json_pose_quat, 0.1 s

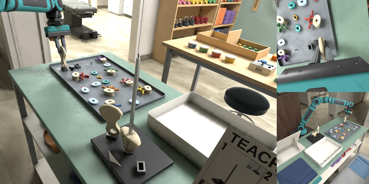R 664 557 872, 2 -35 -94, -100 -6 0, 16. Camera 337 -446 1268, 56 65 -52, 79 -60 10
{"arm": {"position": [0.664, 0.557, 0.872], "rotation": [0.121, 0.715, -0.676, 0.128], "gripper": 0.016}}

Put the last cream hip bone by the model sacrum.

{"arm": {"gripper": 0.000}}
